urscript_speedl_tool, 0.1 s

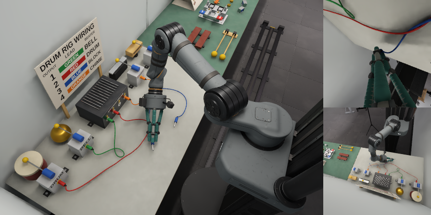R 20 919 473, -2 61 -79, 2 79 61, 17. Base. Camera 980, 5 82 57, 100 -7 0

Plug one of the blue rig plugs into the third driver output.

speedl(in_tool([0.025, 0.004, -0.058, 0.02, 0.63, 0.37]), a=5)
rq_move(255)
set_base([0.000, 0.000, 0.00])
